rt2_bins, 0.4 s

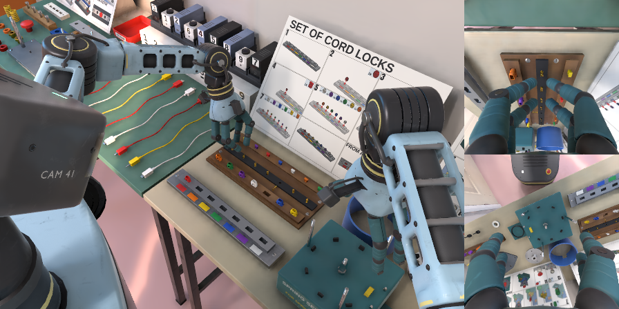R 471 56 249, 0 0 -100, 0 100 0, 112, tips 19 -66 131, 19 66 131, -19 66 131, -19 -66 131. L 447 477 51, 12 -32 -94, 93 37 0, 13, tips 19 15 131, 19 -15 131, -19 -14 131, -19 14 131. Base. Camera 158 -196 791, 26 63 -73, 92 -40 -2

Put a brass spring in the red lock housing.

0 128 128 128 128 128 128 0 128 128 128 128 128 128 128 128 128 128 128 128 128 129 116 128 128 128 225 128 128 128 128 128 128 128 128 128 128 128 128 128 128 128
